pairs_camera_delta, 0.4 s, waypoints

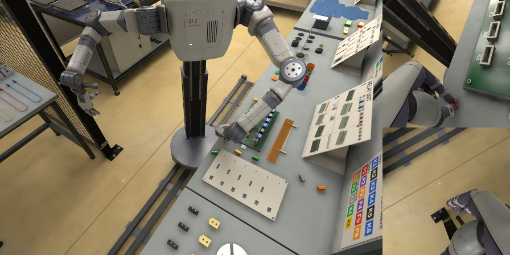R -526 -138 1167, 14 -9 99, -11 99 11, 96, tips 15 -12 123, 21 106 124, 4 106 125, -13 107 122, -28 104 102. L 181 64 1093, 1 63 77, 22 75 -62, 0, tips 15 -39 124, 16 -57 125, 6 -44 74, -10 -40 66, -21 -39 60. Base. Camera 910, -2 -63 -78

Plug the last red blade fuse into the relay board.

R: position x=+0 y=+0 z=+0 thumb thumb_x=+0 thumb_y=+0 thumb_z=+0 | L: position x=+0 y=-3 z=-4 rotation rx=+0.0 ry=-0.1 rz=+0.0 thumb thumb_x=-1 thumb_y=+1 thumb_z=+0 index index_x=-1 index_y=-3 index_z=+1 middle middle_x=+0 middle_y=+0 middle_z=+0 ring ring_x=+0 ring_y=-1 ring_z=+0 little little_x=+0 little_y=+0 little_z=+1 | base forward=+0 left=+0 turn_left=+0.0
